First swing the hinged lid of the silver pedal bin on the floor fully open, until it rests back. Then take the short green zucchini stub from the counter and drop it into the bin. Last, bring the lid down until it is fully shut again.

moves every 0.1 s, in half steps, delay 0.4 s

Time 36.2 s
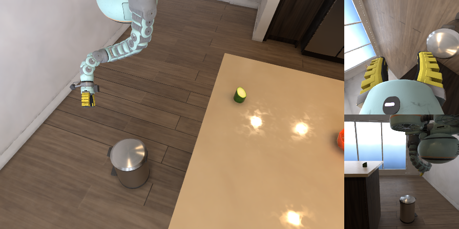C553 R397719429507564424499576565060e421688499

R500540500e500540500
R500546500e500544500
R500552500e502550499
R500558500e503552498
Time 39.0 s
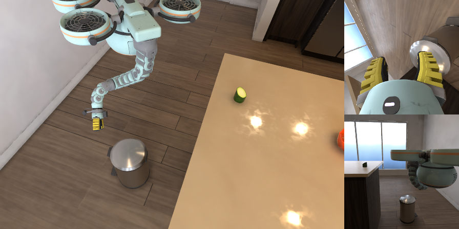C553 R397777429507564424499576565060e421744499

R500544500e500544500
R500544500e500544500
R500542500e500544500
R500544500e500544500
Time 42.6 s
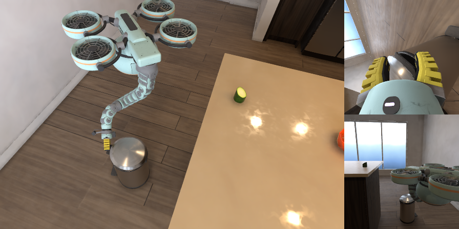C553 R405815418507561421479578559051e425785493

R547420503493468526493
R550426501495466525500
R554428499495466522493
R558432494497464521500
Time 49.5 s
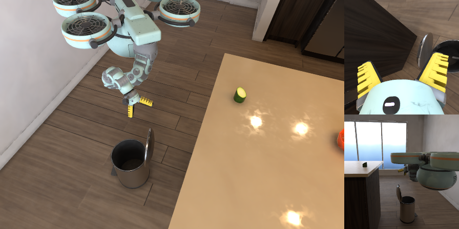C553 R469716419554571456416548474087e419706466

R500488500
hold
Re499500503
R500478500e500480504
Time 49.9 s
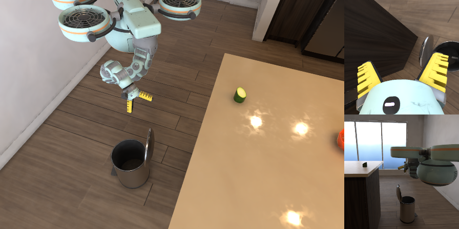C553 R469707419554571456416548475087e419696466

R500456500e498456501
R499450498e500450500
R500454500e500452500
R500454500e500452500
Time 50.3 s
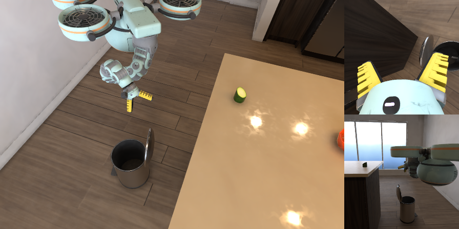C553 R470705419554571456416548474087e419693466

R501452502e500446507
R500450500e499448503
R500450500e500454496
R500452500
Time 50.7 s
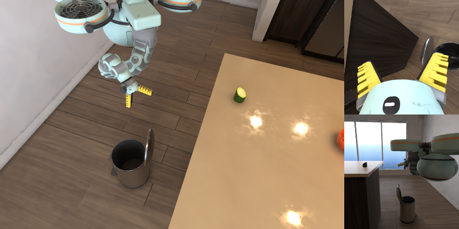C553 R469695419554571456416548474087e419683466

Re498472501
R500472500e500468504
R500462500e500456504
R500458500e500454507
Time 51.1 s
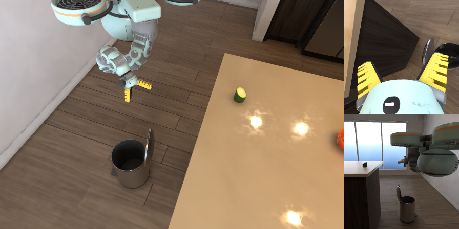C553 R470686419554571456416548474087e419675466

R500468500e498466501
R501478502
R500482500e500482500
hold
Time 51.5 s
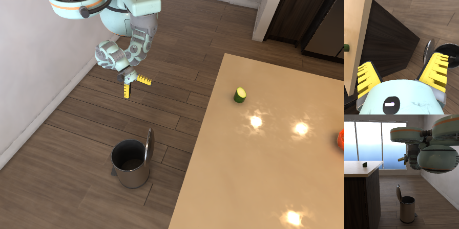C553 R469679419554571456416548474087e419668466

hold
hold
R500498500
hold
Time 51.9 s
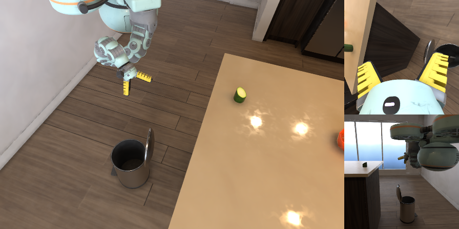C553 R469674419554571456416548474087e419663466

hold
R514498496502504496500
R528494492506508491500
R550490482514514484500
R568486476519518481500
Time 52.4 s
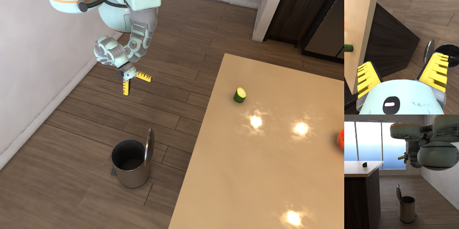C553 R469675419554571456416548474087e419662467

R583486471521524477500
R586484471521526477500
R587486473522528479500
R587484473522528479500e569506437
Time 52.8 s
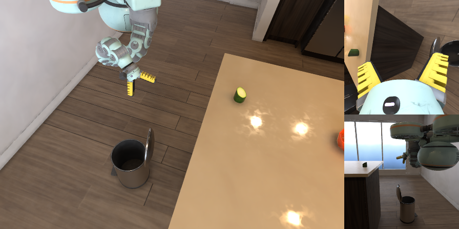C553 R476674417556570457418555484087e422661464

R588484475521530477500e575512435
R586482476521530477500e578508448
R585484477522530479500
R586484478521528477500
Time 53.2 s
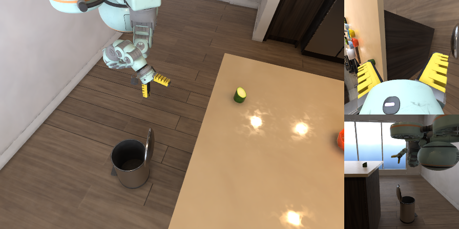C553 R496671411559569458428568510087e437658451

R584486479521528477500
R582486483520528480500e580496477
R580486484523530480500e586498478
R580488484523530480500
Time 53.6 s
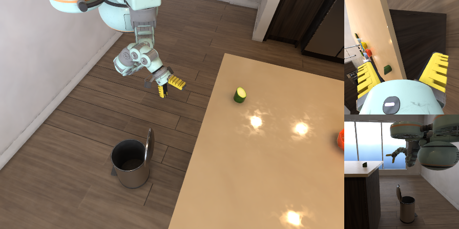C553 R511668408560567457441574532087e449659444

R580494480523528483500
R583500485524526485500
R575492490523530483500
R574492493523530483500
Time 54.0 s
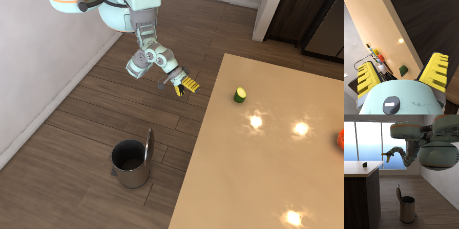C553 R527664405562564455463575555087e465659439

R572492494523532483500
R570492498521532484500
R566494503522534486500
R564494507521534489500
